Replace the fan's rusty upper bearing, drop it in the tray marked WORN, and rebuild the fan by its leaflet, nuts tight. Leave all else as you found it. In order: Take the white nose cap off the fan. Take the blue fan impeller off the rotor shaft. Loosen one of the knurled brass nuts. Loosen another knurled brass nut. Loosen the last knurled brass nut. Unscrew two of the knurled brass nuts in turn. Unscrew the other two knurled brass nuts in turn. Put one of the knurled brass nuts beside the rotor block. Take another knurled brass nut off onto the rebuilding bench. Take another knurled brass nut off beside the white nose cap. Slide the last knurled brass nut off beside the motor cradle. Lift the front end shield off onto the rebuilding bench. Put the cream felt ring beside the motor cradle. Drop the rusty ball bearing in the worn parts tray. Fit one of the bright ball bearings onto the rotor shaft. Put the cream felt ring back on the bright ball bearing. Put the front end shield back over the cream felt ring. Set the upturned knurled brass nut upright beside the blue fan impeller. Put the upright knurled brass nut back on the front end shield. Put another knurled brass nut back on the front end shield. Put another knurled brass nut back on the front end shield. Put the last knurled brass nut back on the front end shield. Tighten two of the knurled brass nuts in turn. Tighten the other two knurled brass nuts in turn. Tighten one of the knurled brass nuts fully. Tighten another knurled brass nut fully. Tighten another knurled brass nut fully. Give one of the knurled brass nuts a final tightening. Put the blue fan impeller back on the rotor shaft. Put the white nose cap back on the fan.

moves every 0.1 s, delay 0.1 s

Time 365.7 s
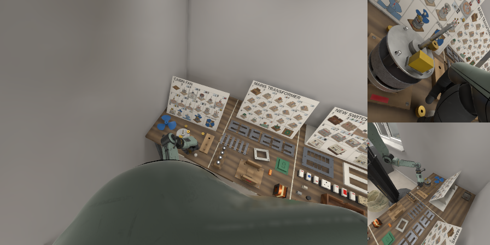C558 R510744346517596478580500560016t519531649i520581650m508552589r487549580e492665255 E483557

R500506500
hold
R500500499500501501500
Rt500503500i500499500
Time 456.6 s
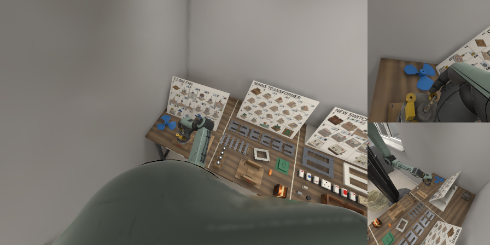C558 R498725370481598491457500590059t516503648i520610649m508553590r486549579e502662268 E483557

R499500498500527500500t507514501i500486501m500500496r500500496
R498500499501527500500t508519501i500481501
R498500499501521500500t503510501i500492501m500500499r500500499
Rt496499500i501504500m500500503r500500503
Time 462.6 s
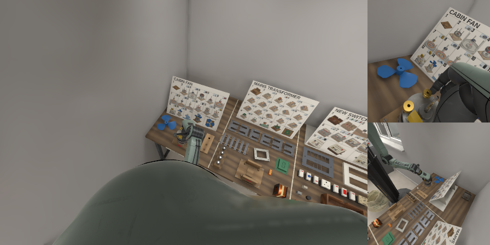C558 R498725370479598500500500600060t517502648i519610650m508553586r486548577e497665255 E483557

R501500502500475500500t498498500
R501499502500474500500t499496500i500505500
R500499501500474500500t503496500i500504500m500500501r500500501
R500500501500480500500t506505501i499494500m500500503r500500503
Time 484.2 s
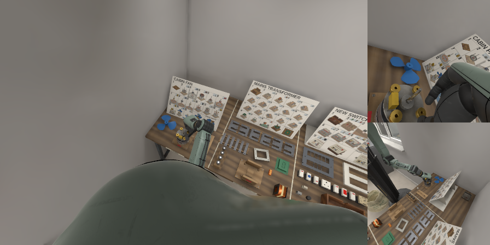C558 R507721373498600505457495590012t520534648i521577649m508553588r486549579e501663263 E483557

R500502500t500498500i500501500m500501500r500499500
R500506499t500504499i500496499m500501499r500500499
R499508499t499497501i499504501m500500501r500500501
R498510499t500502500i500498500
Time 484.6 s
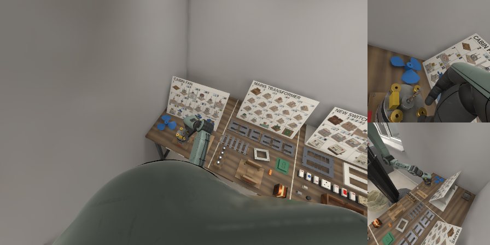C558 R507722373498600505457495590012t520534648i521577649m508553589r486548579e501663263 E483557

R499508500t500498501i500503501m500500501
Rt500502501i500498501
R500502499t500503501i500497501
Rt499504500i500495500
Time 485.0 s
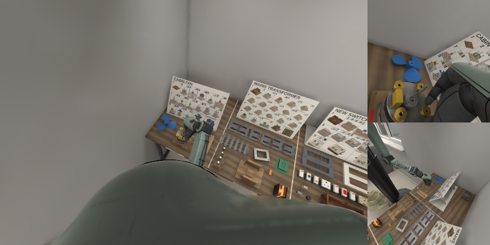C558 R506725373498600505457495590012t520534648i521578650m508553589r486549580e501663263 E483557

Rt500499500i501493500
Ri501496500
Rt501514497i502487496m500500499r500500499
Rt502527491i504476490m500500496r500500496
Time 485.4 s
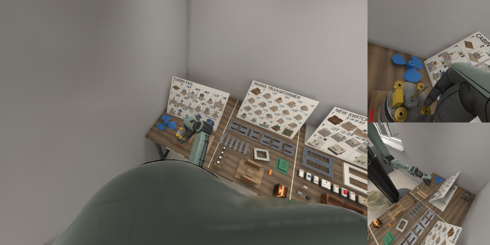C558 R506725373498600505457495590009t520535649i521573651m508553589r486549580e500663263 E483557

Rt504537486i506469485
Rt504535486m500500496r500500496
R500502500501505500500i506468485m500500496r500500497
R500502500500516500500m500500496r500500497
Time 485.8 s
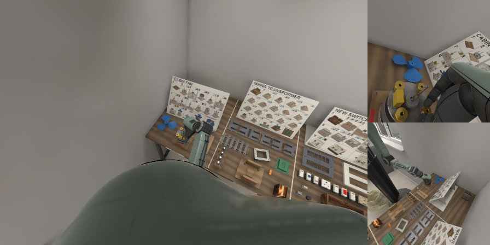C558 R506725373498600504457495590005t520538648i521571650m508553585r486549576e501663263 E483557

R500502501500524500500m500500496r500501497
R500502501501526500500
R500501501501526499500t508533487m500500496r500501497
R501501501500525499500
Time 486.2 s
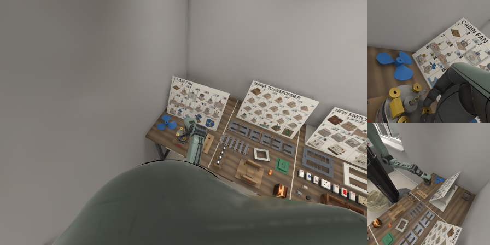C558 R506725373499600505486495599004t516539648i523570650m508553581r486550572e498665257 E483557

R501501501501524500500t510533487m500500497r500501497
R501501501501524500500t511533487m500501497
R501501501500524499500
R501502501500524499500i504470486r500501499
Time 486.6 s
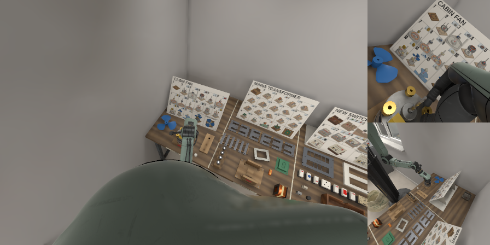C558 R506725373500600505522495597004t515539648i523570650m508553577r486551569e495665254 E483557

R501502500500525499500
R501501500500524499500
R501501501500515500500t512533487
hold
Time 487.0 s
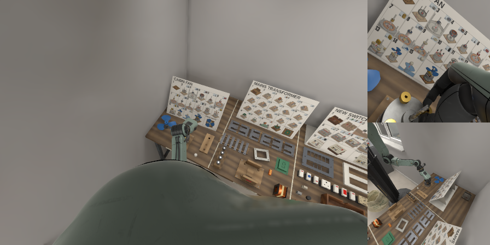C558 R506725373503600505555495583004t516539648i523570650m508554576r486552568e494665257 E483557

hold
R501501499500490499500
R501501499500482499500t509526491i502477490
R501501499500487500500t502509498i500492498
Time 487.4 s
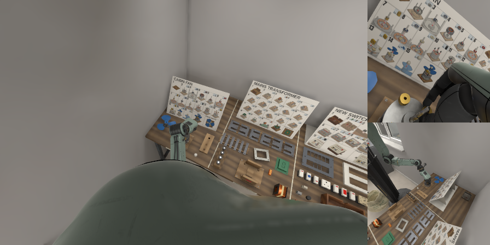C558 R506725373503600504554495584005t518539648i523570650m508554576r486552568e494665257 E483557

Rt497500500i501500500
Rt497499500i502500500
hold
R501502500t498499499i500500499
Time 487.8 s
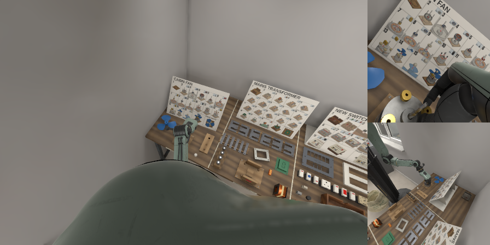C558 R506725373502600505544495590008t518537649i523573651m508554576r486552568e494665255 E483557

Rt498497499i500502499
Rt498494500i499506500m500499504r500499503
Rt499494500i498507500m500499507r500498507
Rt500494501i498504500m500500507r500497508
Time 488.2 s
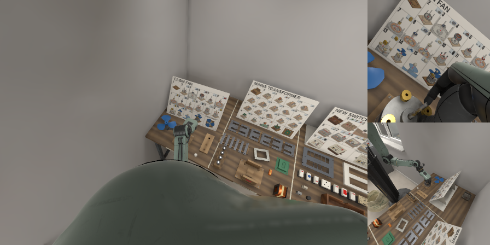C558 R506725373502600505544495590011t518535648i523577650m508553577r486551569e494665255 E483557

R500501499500498500500t501495501m500500507r500498508
R500500499500490500500m500499507
R500500499500481500500t501497501m500498505r500500503
R501500499500477500500t501498501m500500503
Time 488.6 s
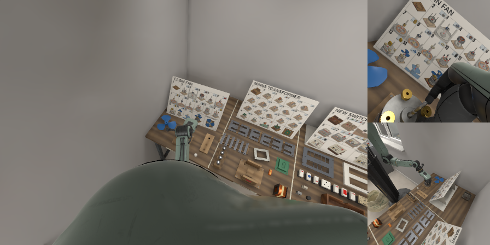C558 R506725373502600505534495594016t519531648i521580650m508552587r486548578e495665254 E483557

R501500500501476500500m500501502r500500501
R500500500501476500500t500500501i499500500
R500500500500476500500
R500501500500475500500t499501500
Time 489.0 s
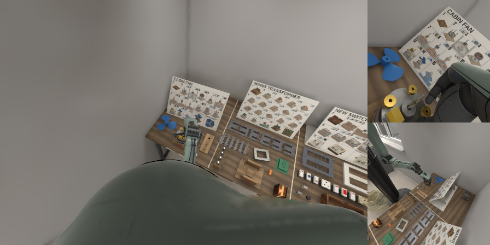C558 R506725373500600505499495600017t520531649i520580650m508553589r486548579e496665254 E483557

R501502500500474501500
R501502500500473501500
R501502500500478500500t498505499i500497500
R501502500500489500500t499505500i501496500
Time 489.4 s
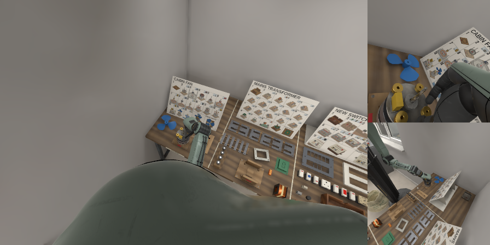C558 R506725373498600505461495592015t521533649i520580650m508553589r486548579e499664261 E483557

hold
R500502500t499499500i500496500
Ri500496500
Ri500496500
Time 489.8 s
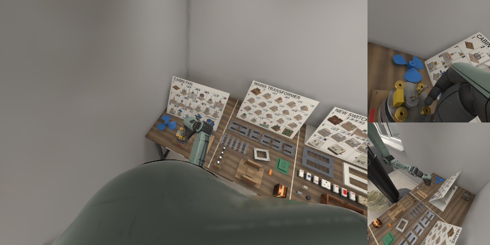C558 R506725373498600505456495590009t520536649i521575650m508553589r486548579e501663263 E483557

Ri500496500
Rt500505499i501496499
Rt501518495i503484494m500500497r500500497
Rt502530489i505473488m500499496r500500496
R500502500500507500500t503533487i506470486
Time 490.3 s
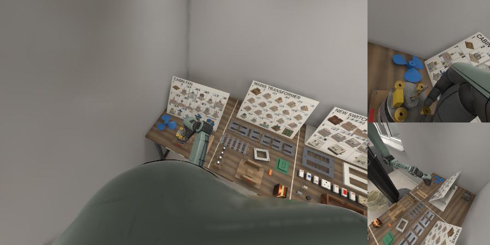C558 R506725373498600505456495590007t520536648i522572650m508553589r486548579e501663263 E483557

R500502500500518500500m500500496r500500497
R500501500500524500500m500500496r500500497
R500501500501526500500t506531488m500500496r500500497
R500501501501526500500m500500496r500501497
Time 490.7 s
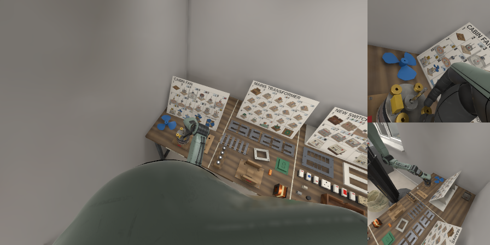C558 R506725372499600504476495597005t517538648i521571649m508553584r486548574e498664259 E483557

R500501501500525499500t508531488m500500496r500501497
R501501501500524499500
R502501501501524500500t509531488m500500497r500501497
R502501500501524500500
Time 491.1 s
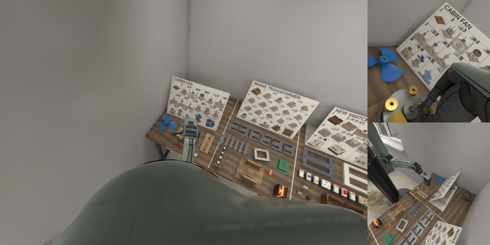C558 R506725373500600504514495599004t515539647i522570649m508553579r486549571e496665254 E483557

R502501500500517499500t511531488i505473488m500501498r500501498
R502501500500508499500
Rt513531488m500501498r500502499
hold
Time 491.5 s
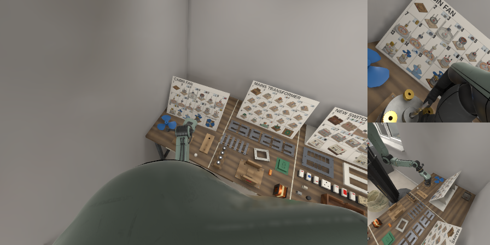C558 R506725373502600505537495593004t515539647i523569649m508553577r486551568e495665254 E483557

hold
R502501500500493500500
R503501499500484500500t512528490i503476489
R503501499500485500500t505513496i501489496
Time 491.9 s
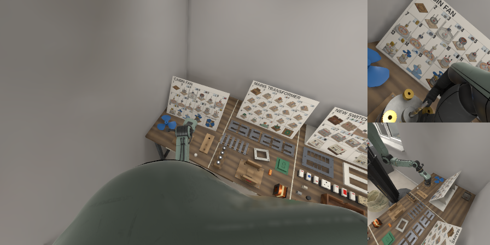C558 R506725373502600505533495594004t517539647i524569649m508554575r486552568e495665254 E483557

Rt498500500i501500500
Rt496500500i501500500
Rt496499500i501500500
Ri500500499
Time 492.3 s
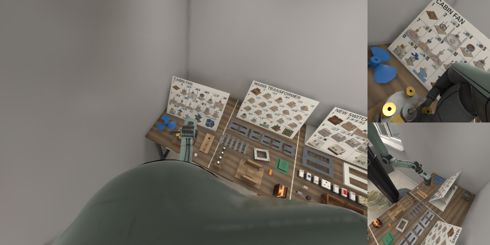C558 R506725373501600505520495598007t519537648i523571650m508554575r486552568e495665254 E483557

Rt497499499i500501499
Rt497496499i500503499
Rt496496499i500503500
R501500500501492499500t496496500
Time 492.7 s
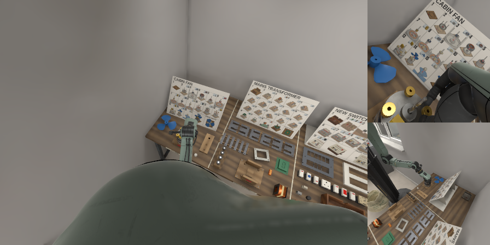C558 R506725373501600505521495598010t517535647i523574649m508554575r486552568e495665254 E483557

R500499500501482500500t497497500
R500499500500477500500t498497500i500499500
R500499500500476500500t500499500i500499500m500500501r500500501
R500499500500475500500t503501501i499502501m500499506r500498505
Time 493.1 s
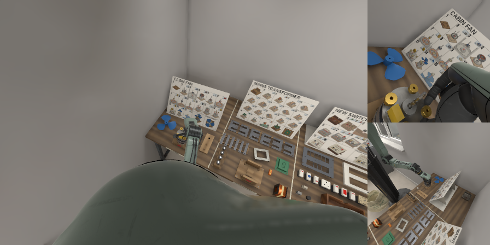C558 R506725373500600505494495600014t514531647i523575649m508554575r486552568e496665255 E483557

R501501500500474501500t504502501i498503501m500498509r500499506
R501501500500474501500t504499502i497503501m499499513r500497511
R500501500500483500500t503502501i499498500
Rt501503500i499496500
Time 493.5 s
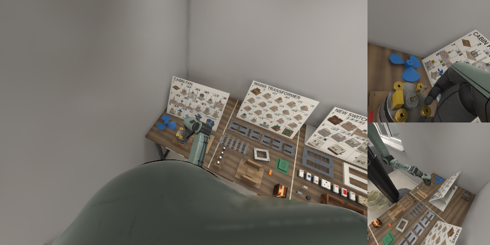C558 R506725373498600506458494590013t519533648i521578650m508552587r487549577e500664261 E483557

R500502500t500505500i500495500
Rt500505500i500496500
Rt500504500i501496500
R500502501500502501500t500506500i500500499
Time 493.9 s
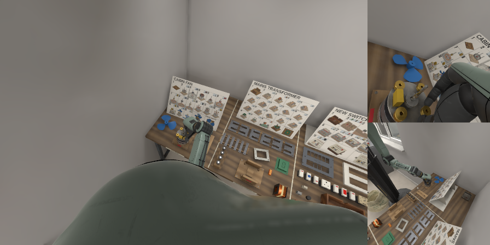C558 R506725373498600505456494590009t519535649i521573650m508552590r486549580e500664263 E483557

R499502501500512501500t500506500i500501500
R499503500499523500500t501507498i501493498
R498503499500526500500t503520494i503480494m500500497r500500497
R498503500500526500500t505530488i506469487m500499496r500500496
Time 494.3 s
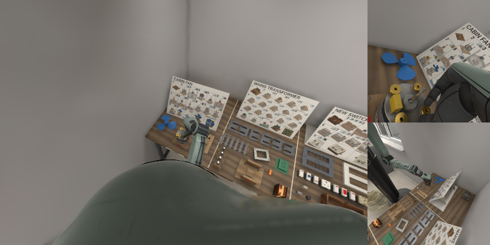C558 R506725373499600504477495597007t518537649i521573650m508553590r486549580e498664260 E483557

R499502501500525500500t506533487i506466485
R499502500501525500500m500500496r500500497
R499502500501525499500t509533487m500500496r500500497
R499502500500524499500t512533487r500500497
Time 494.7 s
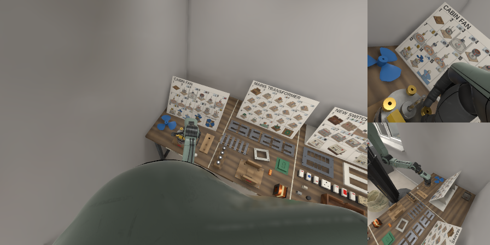C558 R506725373500600505514495599004t513538648i522570650m508552585r486549575e496665254 E483557

R499502500500521500500m501500496r500501497
R500501500500513500500t515533487r500501497
Rt517533487i505470486m500500496r500501497
hold
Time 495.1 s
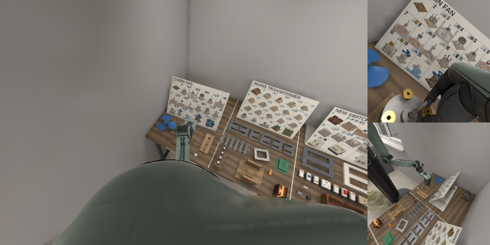C558 R506725373502600505537495593004t511538648i523569650m509552580r486550571e495665254 E483557

Rt518534487m500500497r500501497
R500501500500498500500
R500501499500489500500t517534486m500501498r500501498
R501502499501481500500
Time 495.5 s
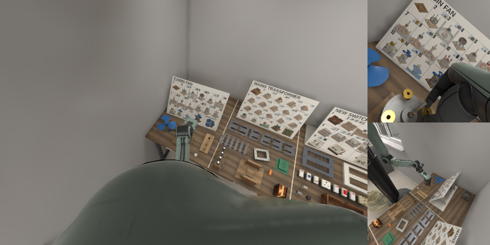C558 R506725373502600505533495594004t513538648i521570650m508552577r486551568e495665255 E483557

R501502499501483500500t508518495i503484494
R500502500500492500500t496500500i500499500m500499501r500500501
Ri500499500
R500502500t496500499i500500499
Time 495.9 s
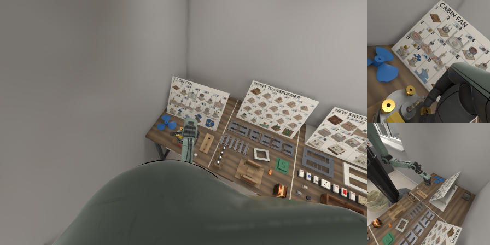C558 R506725373501600505514495599007t516536649i521572650m508553577r486551568e495665254 E483557

Rt498500499i500500499
Rt498499499i500500499
Rt498496500i499504500r500499500
Rt501495500i499507500m500500506r500498505
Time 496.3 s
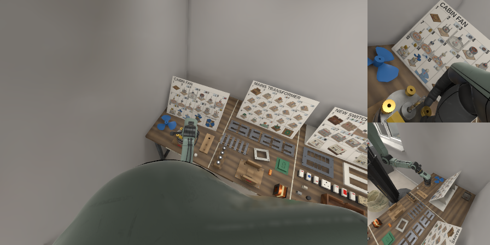C558 R506725373501600505515495599008t514535648i521573650m508552577r486551569e496665254 E483557

Rt504495501i499507500m500500505r500499506
Rt505496501i499504500r500499507
R499501499500495500500t506497501m500500506r500499506
R499501499500485500500t506497501i500499500m500500506r500499505
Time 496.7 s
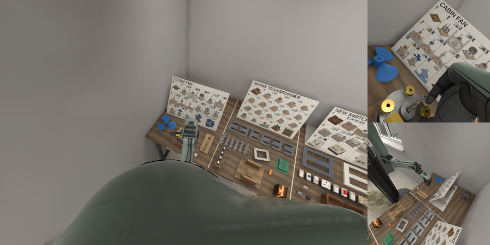C558 R506725373501600505513495599014t516533648i520580650m508552582r486549575e496665254 E483557

R500500500500478500500t505498501m500501506
R500500500500476501500t503498501m500500503
R500500500500475501500m499501502
R501501500501475500500
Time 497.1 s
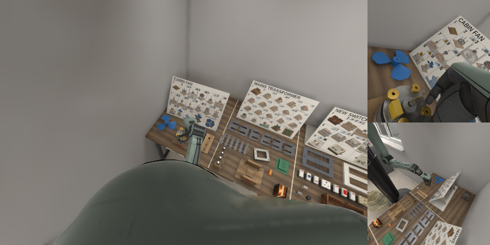C558 R506725372499600505481495598015t523532649i520579650m508552589r486548579e497665257 E483557

R501502500501478500500t497502500i500499500
R500502500500487501500t496505500i500497501
hold
Rt497505500i500495500
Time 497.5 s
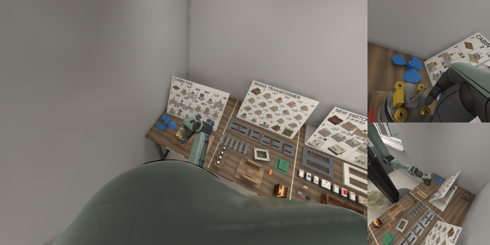C558 R506725373498600505456494590012t522534649i520578650m508553590r486548579e500664262 E483557

Rt498500500i501493500
Ri501493499
Rt498499499i501494500
Rt499510497i501492497m500500499
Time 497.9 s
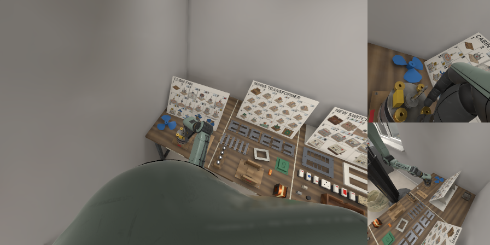C558 R506725373497600505456494590009t521534649i521572651m507553590r486548579e501663263 E483557

Rt500524493i503481493m501500496r500500497
Rt502535487i505470486
R501502500500504500500t503536486i506469485m500500496r500500496
R501502501500514500500m500500496r500500497
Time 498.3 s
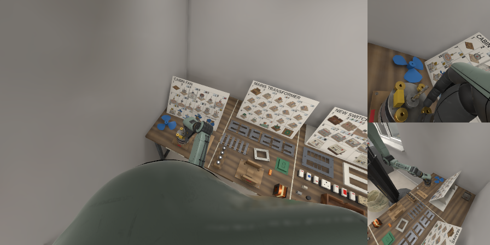C558 R506725372497600505457494590004t521538648i523569650m508553586r486549577e500664263 E483557

R501502502500523499500t503531487i504470485m500500496r500500497
R502501501500526499500t503528489m500500496r500500497
R503501501500526499500i504478489m500500496r500501497
R503500502501526500500t501520491i504479489m500500496r500501497
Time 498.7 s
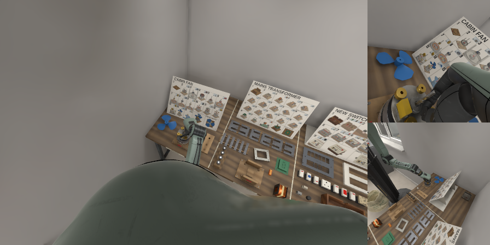C558 R506725372499600504488496599000t522550645i523560646m508553582r486549573e498665257 E483557

R503500502501525499500t498491504i498510504m500499509r500500507
R503500502501525499500i498506504
R503501502501525499500t500493503i498507502
R503502502501520499500t504508498i500496498m500501500r500500501
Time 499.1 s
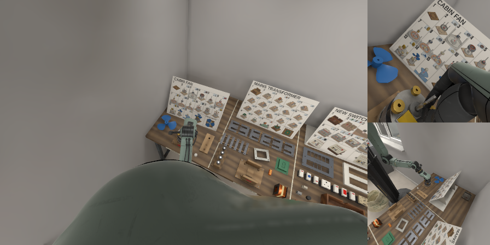C558 R505725373501600505524495597000t517547647i523560648m508552589r487549578e496665254 E483557

R504502502500511499500t507522491i502487492m500500496r500500496
R504502502t508529487i504479488
Rt508528488i504480489m500500496
Rm500500496r500500497
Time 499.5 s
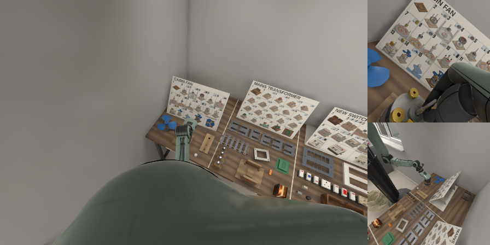C558 R506725373502600504537495593000t515550645i524555645m508552586r487549575e495665255 E483557

Rm500500496r500500497
Rt505496502i498513505m500500506r500500505
R502502500t506508498i500501501m500500505r500500504
R501502500t508521492i502490495m500501501r500501501
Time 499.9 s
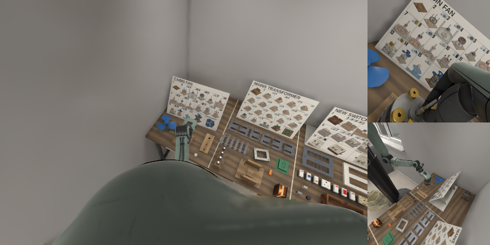C558 R506725373502600505537495593000t515548646i524558646m508552585r487548576e495665255 E483557

R500502499t509529488i504481490m500500496r500500496
R499502499t508528488i503481490r500500497
R499502499m500500496r500500497
R499502500i504481490m500500496r500501497
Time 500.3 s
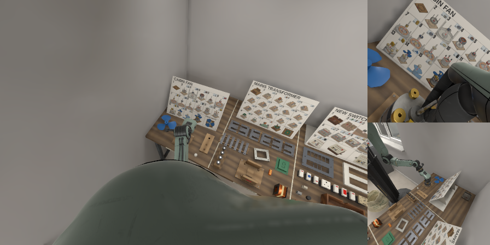C558 R504725372502600505537495593000t514550646i524557646m508552583r487549574e495665254 E483557

R500501500t507503500i499506502m500500506r500500505
R501501500t508515495i501494497m500500505r500500504
R501499500t509527489i503483491m500501501r500500501
R502496500t509530487i504480490m500500496r500500497
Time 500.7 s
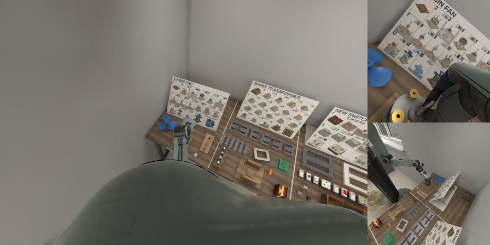C558 R503725372502600504537495593000t514549647i524558646m508552586r487549577e494665254 E483557

R503493501t509529487m500500496r500500497
R505491502i503481490m500500496r500501497
R508491502t507495502i498510504m500500507r500499506
R509493502i498507504r500499507
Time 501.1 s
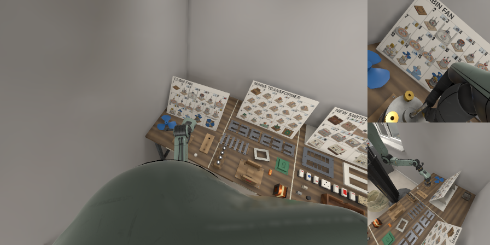C558 R504722372502600505537495593000t512552646i524557646m508553581r487550572e494665254 E483557

R506495501
R502498501i500501502
Rt502510498i502492497m500500499r500500499
R500500500t502523492i504479491m500500496r500500496
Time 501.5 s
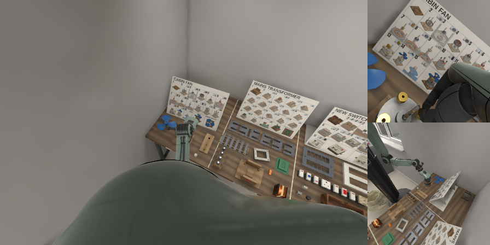C558 R507720372502600505537495593000t520546648i522564651m508552589r487548580e495665254 E483557

R500499500t503530487i505473485
R498489501t503527488i504475487m500500496r500500496
R495476502500500498500t505529486i506472485m500500497r500500497
R489467506497501494500t504522490i504478489m500500499r500500499
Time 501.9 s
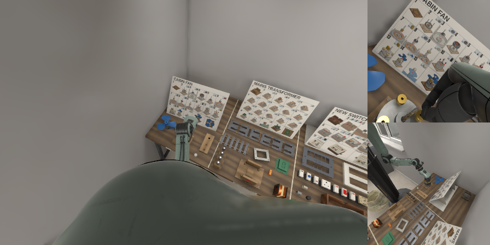C558 R506717373503600505537495593000t519550647i523562649m508552585r487548575e494665254 E483557

R483466510494502490500t502510497i501490496m500500503r500500502
R480470512493503488500t501494501i499505500m500500506r500500505
R481478511493503487500t501495502i500504501r500500505
R483492509495502489500t501493501i499507501
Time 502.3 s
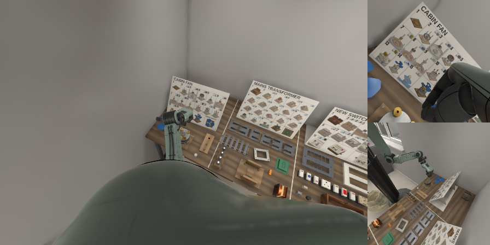C558 R500703376517598497540496592000t519548648i522565649m508552588r487548578e492664263 E483557

R486506507496501493500t500492501i499508501
R491519504498501496500t500490500i498510500
R496527503t500490500i499509500
R498531501
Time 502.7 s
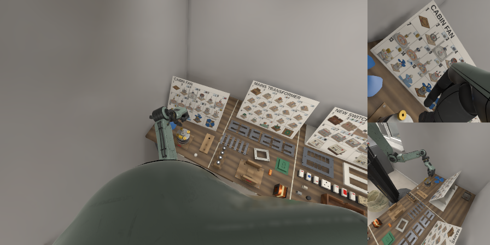C558 R495708379527596492541496591006t519538649i521574650m508552590r487548580e488662270 E483557

R499530500
R500524500
R500517500
R500509500
